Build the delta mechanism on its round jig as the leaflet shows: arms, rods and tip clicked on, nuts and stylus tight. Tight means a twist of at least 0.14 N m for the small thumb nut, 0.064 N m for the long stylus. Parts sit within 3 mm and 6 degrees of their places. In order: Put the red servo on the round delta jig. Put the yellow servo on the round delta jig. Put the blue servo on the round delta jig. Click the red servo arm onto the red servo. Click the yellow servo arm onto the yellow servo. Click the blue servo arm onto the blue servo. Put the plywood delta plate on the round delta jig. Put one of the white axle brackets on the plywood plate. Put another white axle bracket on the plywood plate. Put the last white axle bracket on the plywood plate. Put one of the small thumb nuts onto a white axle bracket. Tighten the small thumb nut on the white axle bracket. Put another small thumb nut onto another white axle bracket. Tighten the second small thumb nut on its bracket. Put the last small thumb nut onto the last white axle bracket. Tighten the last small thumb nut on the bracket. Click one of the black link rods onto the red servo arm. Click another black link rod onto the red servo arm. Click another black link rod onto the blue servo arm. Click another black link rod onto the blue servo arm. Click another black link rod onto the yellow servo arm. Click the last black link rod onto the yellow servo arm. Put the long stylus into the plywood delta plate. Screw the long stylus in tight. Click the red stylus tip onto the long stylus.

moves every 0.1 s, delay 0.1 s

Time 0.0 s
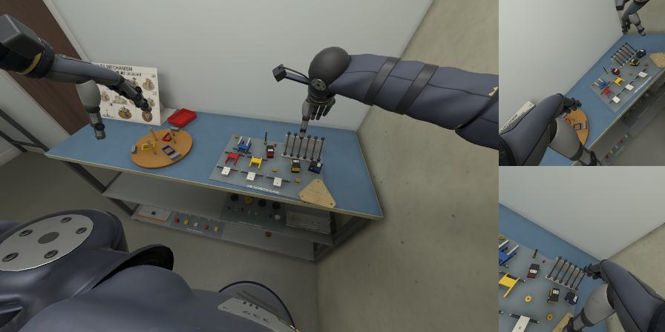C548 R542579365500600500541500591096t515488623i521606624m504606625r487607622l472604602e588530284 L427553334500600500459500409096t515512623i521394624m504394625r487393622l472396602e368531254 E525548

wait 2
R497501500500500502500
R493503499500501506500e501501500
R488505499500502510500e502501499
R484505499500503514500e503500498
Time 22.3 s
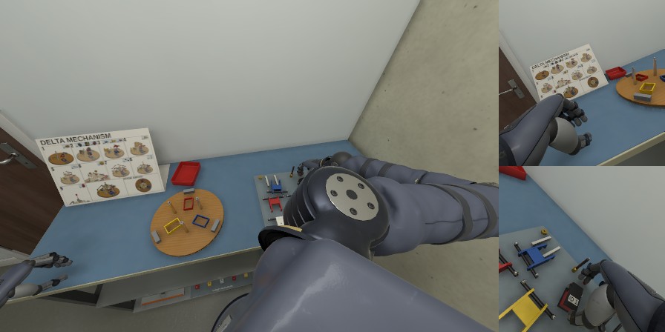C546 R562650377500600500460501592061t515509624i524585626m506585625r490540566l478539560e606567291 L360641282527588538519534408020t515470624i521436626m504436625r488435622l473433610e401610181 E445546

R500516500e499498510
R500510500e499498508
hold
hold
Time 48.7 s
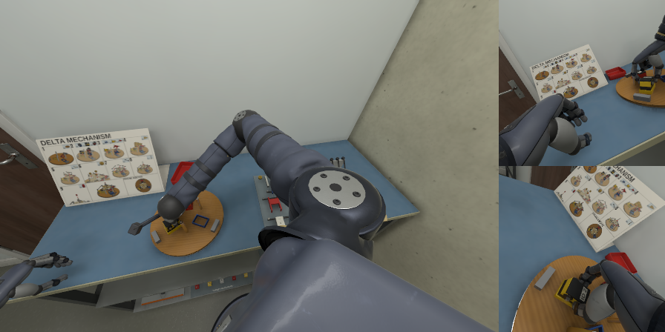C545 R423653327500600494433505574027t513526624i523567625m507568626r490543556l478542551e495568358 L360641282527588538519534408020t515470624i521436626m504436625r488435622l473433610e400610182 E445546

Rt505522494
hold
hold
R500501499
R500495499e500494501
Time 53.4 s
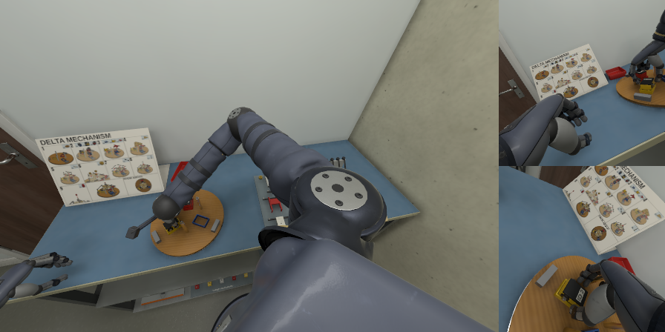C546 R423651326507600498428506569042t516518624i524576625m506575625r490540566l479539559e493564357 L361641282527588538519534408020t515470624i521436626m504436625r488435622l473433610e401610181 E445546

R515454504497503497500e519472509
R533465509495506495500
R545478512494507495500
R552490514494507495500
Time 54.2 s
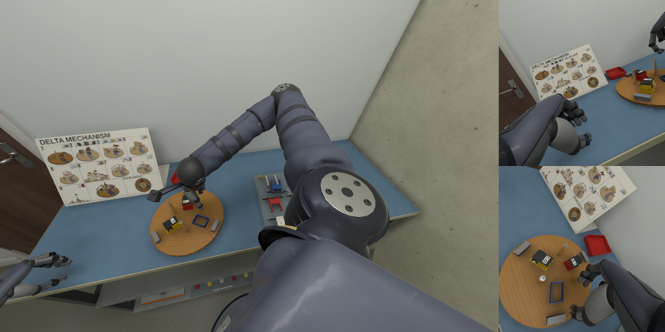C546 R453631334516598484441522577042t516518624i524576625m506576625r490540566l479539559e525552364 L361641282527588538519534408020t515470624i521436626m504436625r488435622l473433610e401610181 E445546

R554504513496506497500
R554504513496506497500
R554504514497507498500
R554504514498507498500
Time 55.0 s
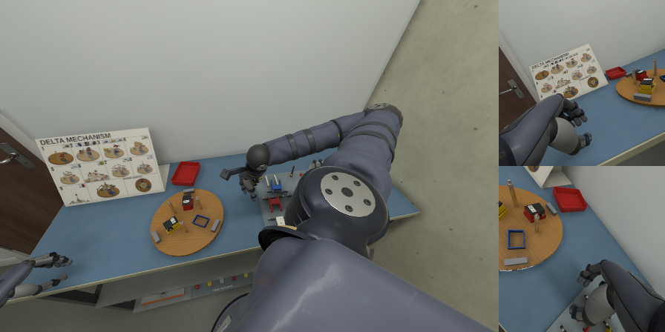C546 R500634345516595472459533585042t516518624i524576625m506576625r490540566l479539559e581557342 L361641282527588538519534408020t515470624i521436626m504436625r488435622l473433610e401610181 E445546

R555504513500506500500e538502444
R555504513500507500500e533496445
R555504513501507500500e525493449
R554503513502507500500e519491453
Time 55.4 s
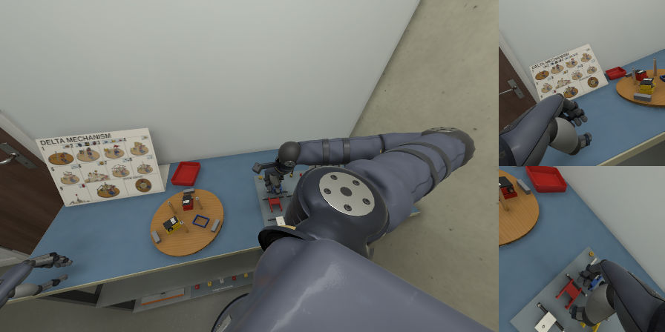C546 R524636351513594470467533589042t516518624i524576625m506576625r490540566l479539559e599558318 L360641282527588538519534408020t515470624i521436626m504436625r488435622l473433610e401610181 E445546

R554503513502507500500e514491458
R554504513503507501500e509483465
R555504513503507501500e504467478
R555503513504507501500e499456489
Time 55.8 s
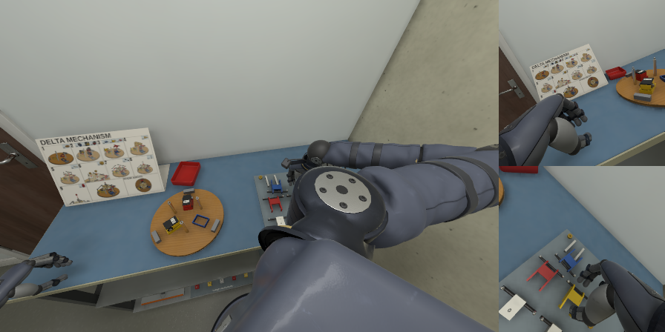C546 R547638357509596472476530593042t516518624i524576625m506576625r490540566l479539559e605552300 L361641282527588538519534408020t515470624i521436626m504436625r488435622l473433610e401610181 E445546

R554504512504507501500e494457499
R554504512505506501500e491461505
R554503513506506500500e491470507
R554503512506507500500e491478510
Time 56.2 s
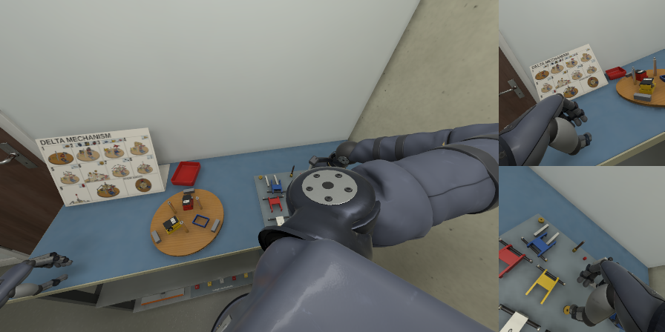C546 R571639363504597477485524596042t516518624i524576625m506576625r490540566l479539559e603534298 L361641282527588538519534408020t515470624i521436626m504436625r488435622l473433610e401610181 E445546

R550503511506507501500e492484512
R542503509505505501500e494490511
R536502508505504500500e500501502
R538502509506505500500e511520482
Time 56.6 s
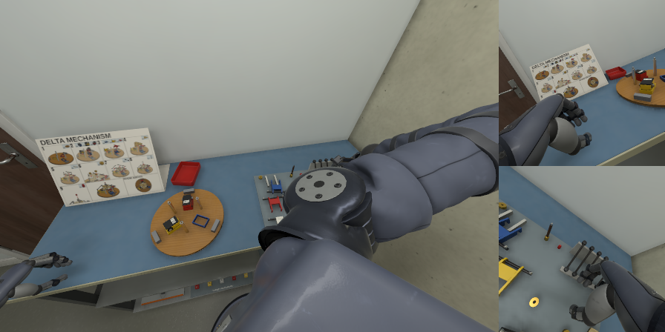C546 R592641368502599484494516599042t516518624i524576625m506576625r490540566l479539559e599527303 L360641282527589538519534408020t515470624i521436626m504436625r488435622l473433610e401610181 E445546

R546505511507506500500e519541465
R548509509507506500500e517551465
R541513507507505500500e510546475
R528514505506503500500
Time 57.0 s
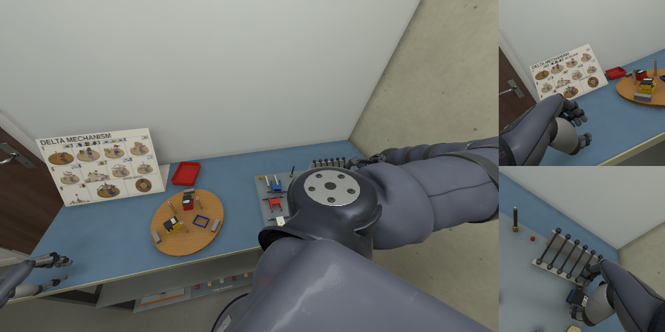C546 R610643373500600494502506600042t516518624i524576625m506576625r490540566l479539559e606542292 L360641282527588538519534408020t515470624i521436626m504436625r488435622l473433610e401610182 E445546

R514512503504502499500
R506508501
R502504500501501499500
R501501500
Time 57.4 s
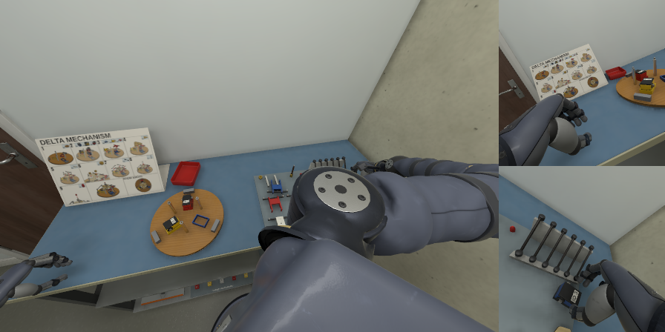C546 R618648374500600500506500600042t516518624i524576625m506576625r490540566l479539559e607553287 L361641282527588538519534408020t515470624i521436626m504436625r488435622l473433610e401610181 E445546

hold
hold
hold
R499501500
R498503499499500501500
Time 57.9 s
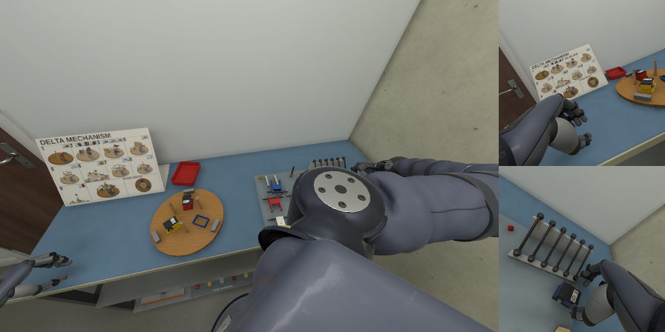C546 R619649374501600500507500600042t516518624i524576625m506576625r490540566l479539559e607553287 L361641282527588538519534408020t515470624i521436626m504436625r488435622l473433610e401610181 E445546

R499512499
R500519500
R500517501
R500510500
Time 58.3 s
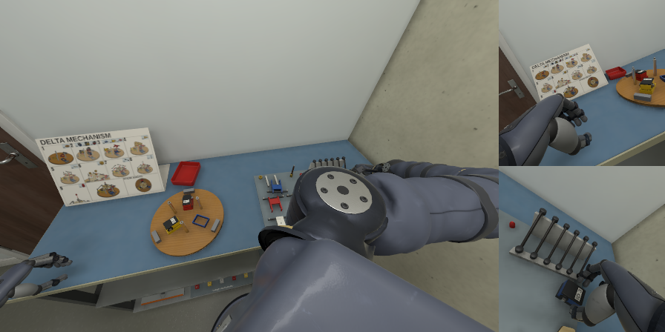C546 R618653374500600499507501600042t516518624i524576625m506576625r490540566l479539559e607557288 L361641282527588538519534408020t515470624i521436626m504436625r488435622l473433610e401610181 E445546

R500504499
hold
R500500500
hold
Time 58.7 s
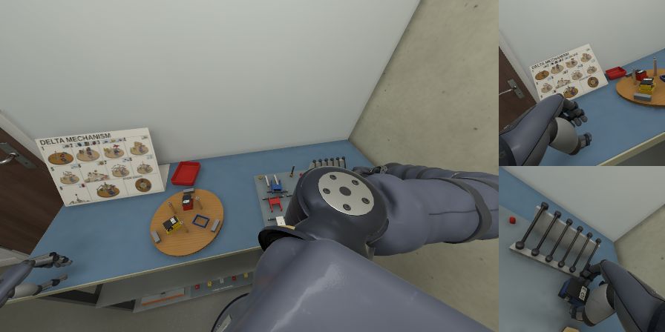C546 R618656374500600499507501600042t516518624i524576625m506576625r490540566l479539559e607559289 L361641282527588538519534408020t515470624i521436626m504436625r488435622l473433610e401610181 E445546

Rt499504500i500496500m500496500
Rt499505500i500495500m500495500
Ri500495500m500495500
Rt500504500i500495500m500495500
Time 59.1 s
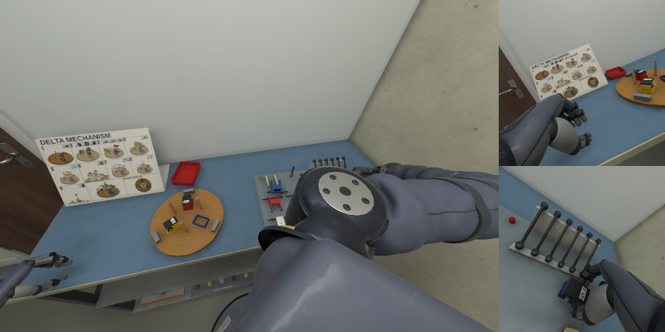C546 R618656374500600499507501600036t515521624i524573625m506573625r490540566l479539559e607559289 L360641282527588538519534408020t515470624i521436626m504436625r488435622l473433610e401610181 E445546

Rt500504500i500495500m500495500
Rt500504500i500495500m500495500
Ri499498499m500499499
Rt501512497i499495498m500496498r500501498l500500498
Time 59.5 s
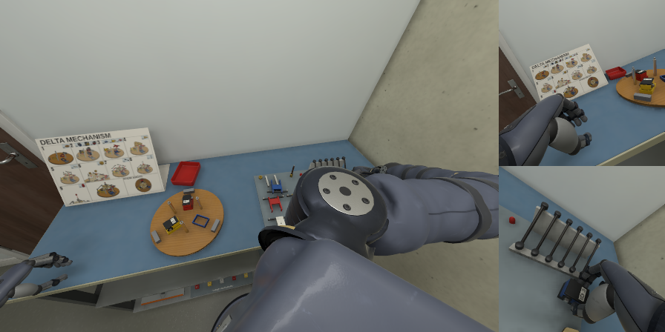C546 R618656374500600499507501600030t515523625i524568626m506568626r490540566l479539559e607559289 L361641282527588538519534408020t515470624i521436626m504436625r488435622l473433610e401610181 E445546

Rt502520494i499492497m500492496r500500497l501500497
Rt502522493i499490498m500490497
Rt502521494i499489498r500500497l501501497
Ri499490498m499489496r500500497
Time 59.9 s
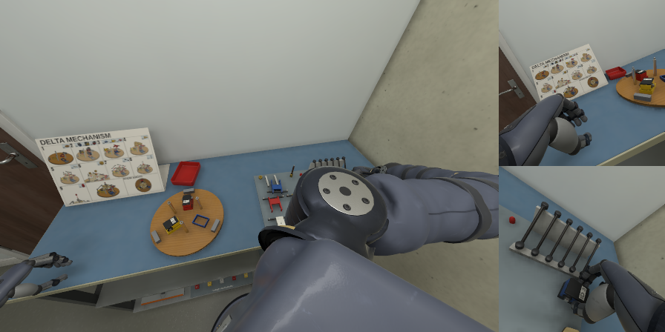C546 R618656374500600499507501600027t515526624i524568625m507568625r490540563l479539557e607559289 L361641282527588538519534408020t515470624i521436626m504436625r488435622l473433610e401610181 E445546

Rl500500498
Rr500500497l500500498
hold
R499498499r500501497l500501498
R496490499500498500500
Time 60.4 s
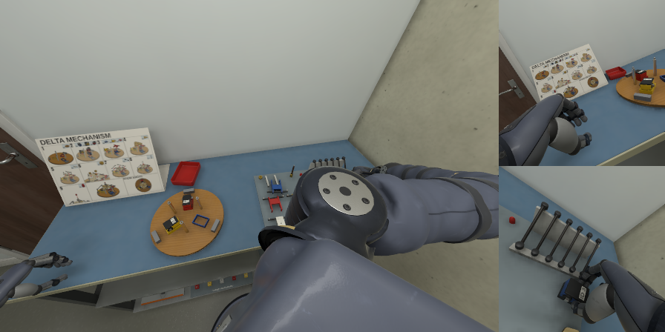C546 R618656374500600499507501600027t515526624i524568625m506568625r490540559l479540554e607559289 L361641282527588538519534408020t515470624i521436626m504436625r488435622l473433610e401610181 E445546

R489481498500495500500
R472479494500489500500r499501498l500501499
R455482490500484500500e500475496
R447488490501482500500e499475502
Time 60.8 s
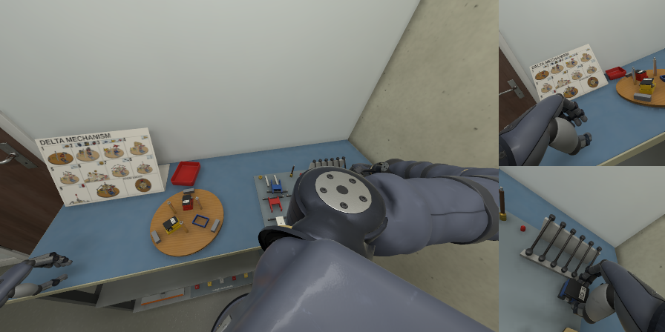C546 R612650373500600499498501600027t515526624i524568625m506568625r490541557l479541552e607554286 L360641282527589538519534408020t515470624i521436626m504436625r488435622l473433610e401610181 E445546

R445493491500482500500e499485502
R446496492500481501500r500502499l500501499e499493503
R448496493500481501500e499497506
R448496494500481501500e499496509
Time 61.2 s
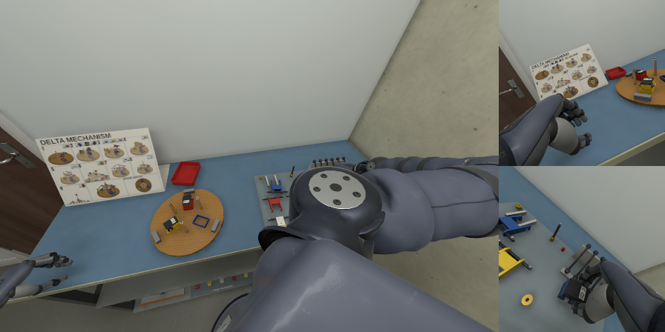C546 R589646369500600500471500596027t515526624i524568625m506568625r490542556l478541551e607545287 L361641282527588538519534408020t515470624i521436626m504436625r488435622l473433610e401610181 E445546

R449496494500480501500e498495514
R451497494500480500500e498498515
R452498494500481500500e498501515
R454497494500481501500e498503515
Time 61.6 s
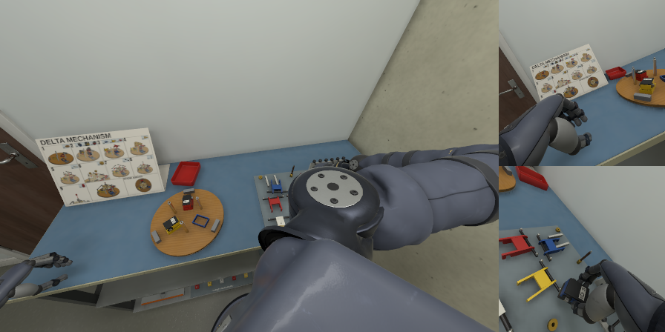C546 R567645366500600500444500583027t515526624i524568625m506568625r490543556l478542551e606543294 L361641282527588538519534408020t515470624i521436626m504436625r488435622l473433610e401610181 E445546

R455497493500481501500e498505515
R455497492500481501500e497506517
R456497492500481500500e495506521
R457497491500481500500e495505521
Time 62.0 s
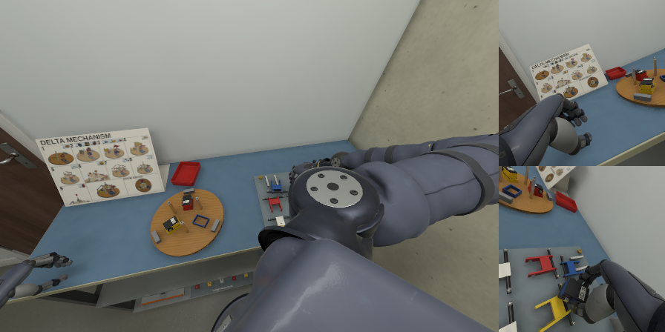C546 R547644363500600500423499564027t515526624i524568625m506568625r490543556l478542551e604544302 L360641282527588538519534408020t515470624i521436626m504436625r488435622l473433610e401610181 E445546

R458497490500481501500
R459497490500481501500
R459497489500481501500
R459497488500481500500
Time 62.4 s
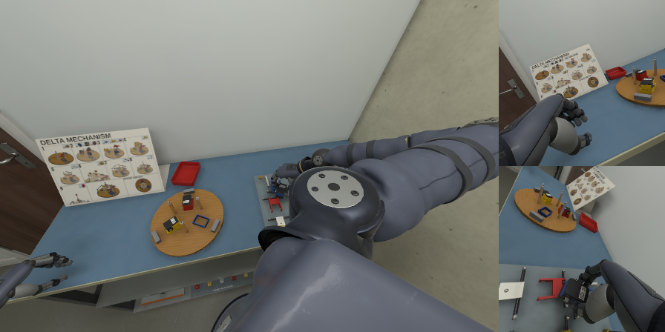C546 R529643359499600500408499539027t515526624i524568625m506568625r490543556l478542551e601547311 L360641282527588538519534408020t515470624i521436626m504436625r488435622l473433610e401610181 E445546

R460497487500481500500
R461497487500481501500
R462497487500481501500
R462497487500481500500
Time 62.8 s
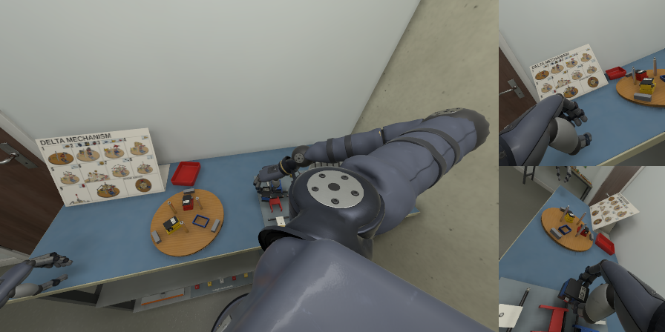C546 R512642353499600500401499511027t515526624i524568625m506568625r490543556l478542551e595549324 L361641282527589538519534408020t515470624i521436626m504436625r488435622l473433610e401610181 E445546

R462497487500481500500
R463498486500481501500
R463497486500481501500
R464497486500481500500
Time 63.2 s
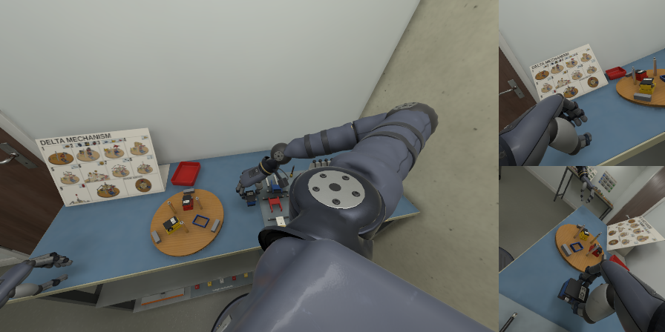C546 R495641347499600500402499482027t515526624i524568625m506568625r490543556l478542551e585553337 L361641282527589538519534408020t515470624i521436626m504436625r488435622l473433610e401610181 E445546

R465498487500481500500
R465498487500481501500
R465497487500481501500
R466497488500481500500
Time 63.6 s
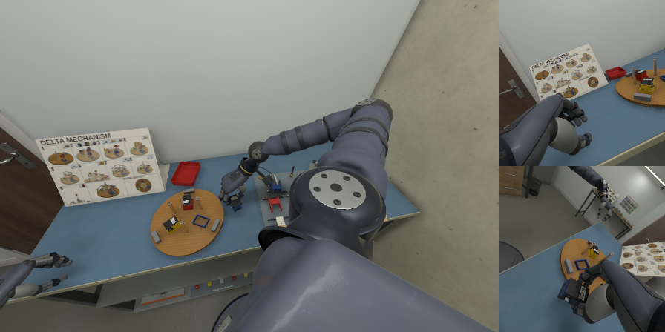C546 R480640342498600500411498454027t515526624i524568625m506568625r490543556l478542551e571556350 L361641282527589538519534408020t515470624i521436626m504436625r488435622l473433610e401610181 E445546

R466497488500481500500
R467498488500481500500
R467499488500481501500e454503516
R467501489500481501500e454503513
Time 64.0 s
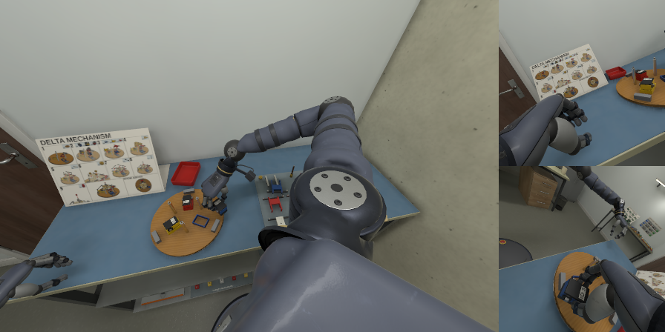C546 R465639336498600499428498431027t515526624i524568625m506568625r490543556l478542551e553559359 L361641282527589538519534408020t515470624i521436626m504436625r488435622l473433610e401610181 E445546

R468502490500481500500t501520494e454505510
R470505490500481500500e453505507
R472508492500482500500
R480514495500486500500
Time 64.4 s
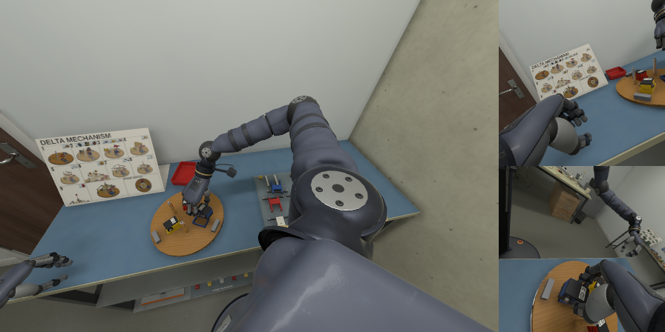C546 R451640332498600499451498413027t515526624i524568625m506568625r490543556l478542551e532560363 L361641282527588538519534408020t515470624i521436626m504436625r488435622l473433610e401610181 E445546

R490519497500491501500
R497517499500496501500
R501512500
R501506500
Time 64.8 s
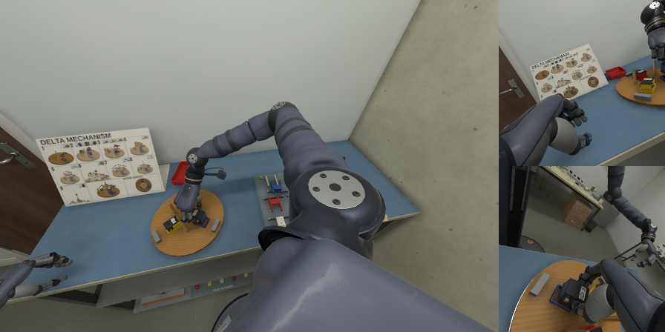C546 R445647330498600498465498407027t514526624i524568625m506568625r490543556l478542551e522565363 L361641282527588538519534408020t515470624i521436626m504436625r488435622l473433610e401610181 E445546

R500502500
hold
hold
hold
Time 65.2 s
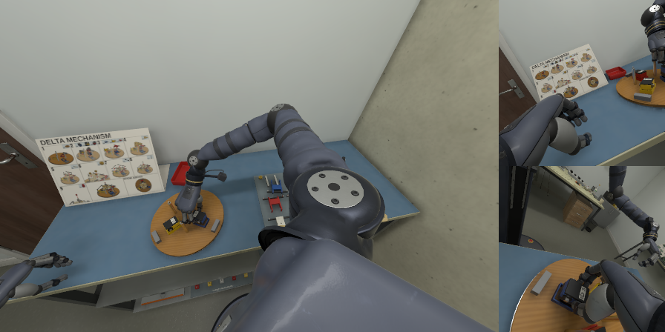C546 R445649330498600498464498407027t514526624i524568625m506568625r490543556l478542551e521566363 L361641282527588538519534408020t515470624i521436626m504436625r488435622l473433610e401610181 E445546

R500501501499500499500
R500503502498500498500
R501508501498500498500
R501513500
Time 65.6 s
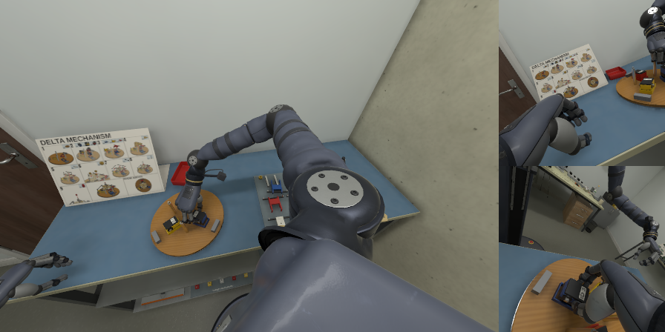C546 R445650331500600496464497407027t514526624i524567625m506568625r490543556l478542551e521566363 L361641282527588538519534408020t515470624i521436626m504436625r488435622l473433610e401610181 E445546

R500512499
R500509500
R501508499
R501507499
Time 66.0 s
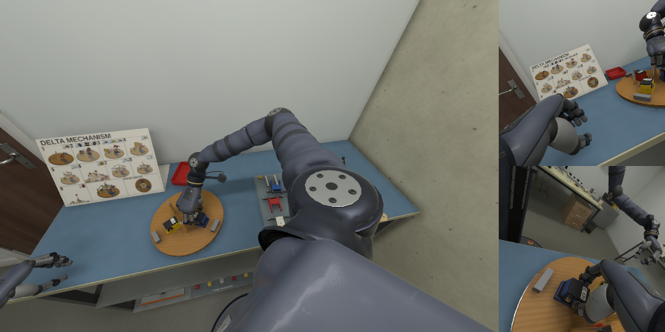C546 R445652331499600496465495407027t514526624i523568625m507568625r490543556l478542551e519569363 L360641282527588538519534408020t515470624i521436626m504436625r488435622l473433610e401610181 E445546

hold
hold
R502501499
R502496499
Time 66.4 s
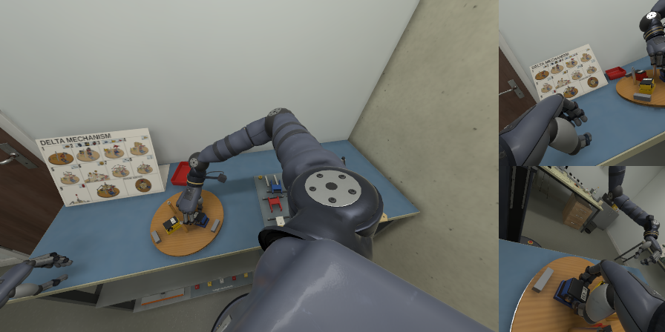C546 R445652331498600495465495407027t514527624i523568625m507568625r490543556l478542551e520569363 L360641282527588538519534408020t515470624i521436626m504436625r488435622l473433610e401610181 E445546

R501491499
R501489499
R500492499t502516496i500492498e499493501
Rt502517496
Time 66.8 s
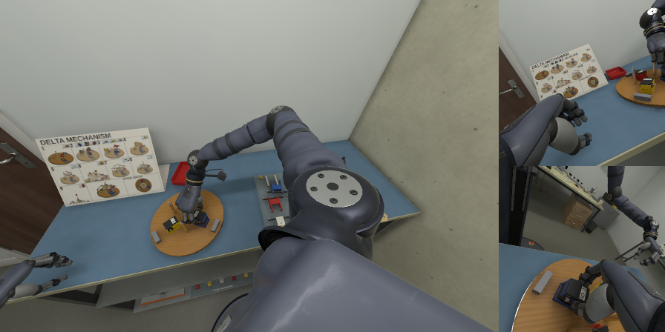C546 R446649331500600496464496407027t514526624i523568625m506568625r490543556l478542551e521567363 L361641282527588538519534408020t515470624i521436626m504436625r488435622l473433610e401610181 E445546

hold
Rt502518495
hold
Rt502520494i499492498
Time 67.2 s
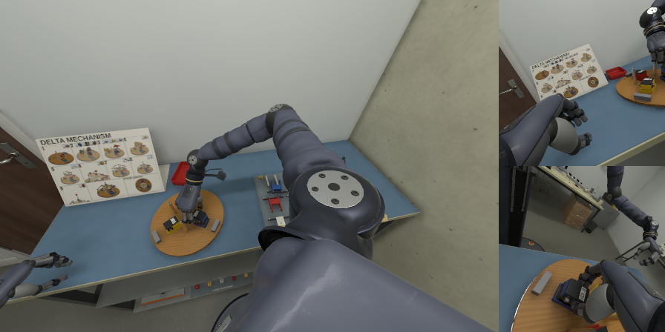C546 R446649331500600496464496407027t515525624i524567625m506568625r490543556l478542551e521566363 L361641282527588538519534408020t515470624i521436626m504436625r488435622l473433610e401610181 E445546

hold
R500500500502500503500t502521494i499491498
R501502499504500505500
R501508499503500504500
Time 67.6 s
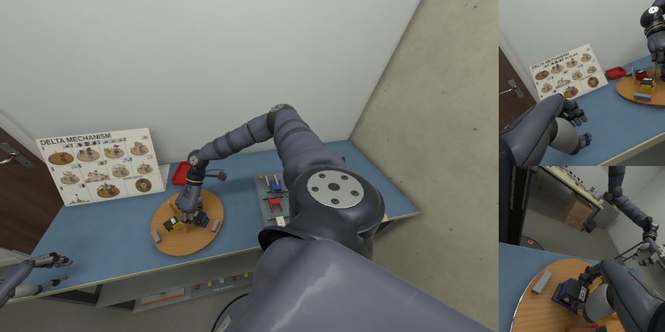C546 R446649331497600498464497407027t515526624i524567625m506568625r490543556l478542551e521566363 L361641282527588538519534408020t515470624i521436626m504436625r488435622l473433610e401610181 E445546

R501513499
R500511500
R499507500
hold
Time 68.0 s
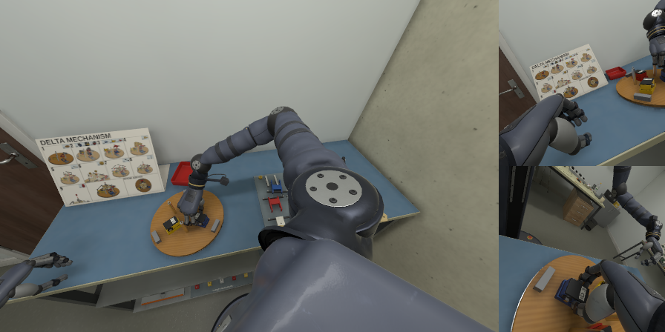C546 R446653331495600500464498407027t515526624i524567625m506568625r490543556l478542551e522568363 L361641282527588538519534408020t515470624i521436626m504436625r488435622l473433610e401610181 E445546

hold
R501500500
hold
hold
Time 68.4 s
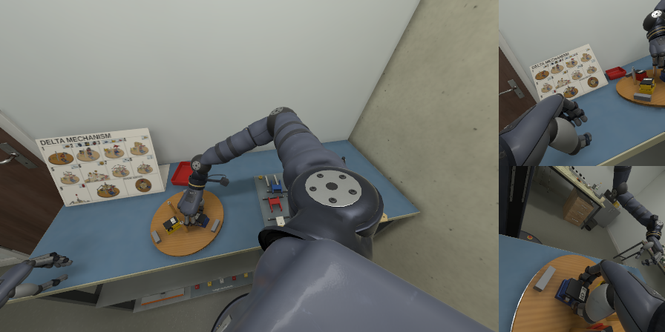C546 R446654331495600500464498407027t515526624i524567625m506568625r490543556l478542551e521568363 L361641282527588538519534408020t515470624i521436626m504436625r488435622l473433610e401610181 E445546

hold
Rt501510498i500495499m500494498
Rt501500500i500499500m500499500
Rt500499500i500502500m500502500
Rt500498500i500503500m500503500
Rt500497500i500504500m500504500
Rt500494500i500507500m500506500r500499502l500499501
